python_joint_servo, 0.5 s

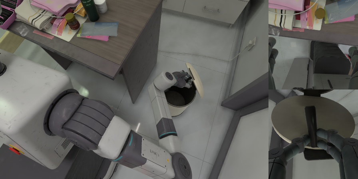R joints 7 52 -21 113 -11 -69 0, 580 -491 568, 55 -49 -67, 67 74 0, 10, tips 0 -14 145, 12 13 146, -12 14 147. L joints 149 46 -88 94 -60 115 -35, 500 190 1103, 0 0 -100, 0 -100 0, 126, tips 0 75 145, 12 -74 147, -12 -74 147. Torso joints 80. Camera 138 -417 1402, 30 22 -93, 39 -92 -9
right.servo_j([0.116, 0.902, -0.366, 1.980, -0.185, -1.203, -0.004])
right.gripper.move(0.010)
right.move_thumb(0.000, -0.014, 0.145)
right.move_index(0.012, 0.013, 0.146)
right.move_middle(-0.012, 0.014, 0.147)
left.servo_j([2.595, 0.809, -1.537, 1.645, -1.055, 2.014, -0.609])
left.gripper.move(0.126)
left.move_thumb(0.000, 0.075, 0.145)
left.move_index(0.012, -0.074, 0.147)
left.move_middle(-0.012, -0.074, 0.147)
torso.move(0.080)

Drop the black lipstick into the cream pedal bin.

right.servo_j([0.129, 0.911, -0.358, 1.978, -0.148, -1.205, -0.024])
right.gripper.move(0.000)
right.move_thumb(0.000, -0.001, 0.140)
right.move_index(0.012, 0.002, 0.142)
right.move_middle(-0.012, 0.005, 0.144)
